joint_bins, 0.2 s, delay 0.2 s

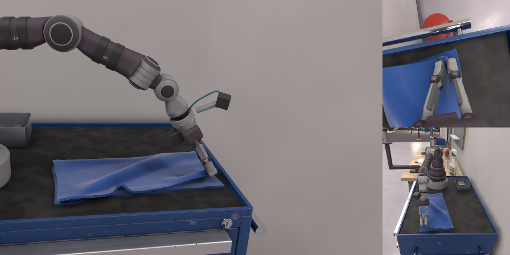R joints 11 75 -2 47 -11 26 -7, 456 -61 41, 53 3 -84, 6 -100 0, 5. Camera 191 -778 386, 28 90 -33, 96 -26 9

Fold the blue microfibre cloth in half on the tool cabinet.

128 128 128 127 128 129 128 17
